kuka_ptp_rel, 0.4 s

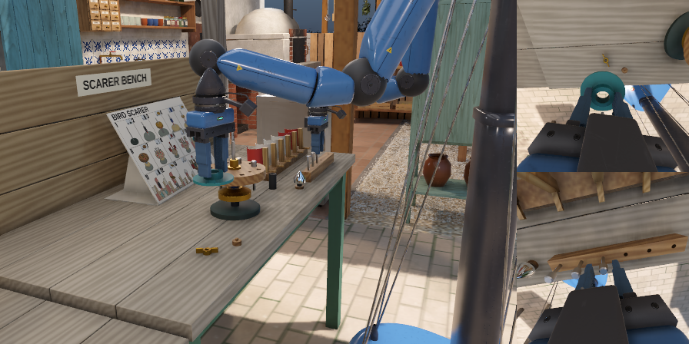R joints 25 -6 97 0 -91 -13, 371 -349 85, 0 0 -100, -20 -98 0, 35. L joints 19 20 86 0 -106 -44, 529 370 206, 0 0 -100, -42 -91 0, 40. Torso joints 839. Base. Camera 241 1270 464, 20 -94 -27, -98 -20 -2

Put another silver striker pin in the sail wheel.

R: PTP_REL {A1 -0.02, A2 0.01, A3 0.13, A4 -0.02, A5 -0.15, A6 0.01}
R: GRIP(7.5)
L: GRIP(29.4)
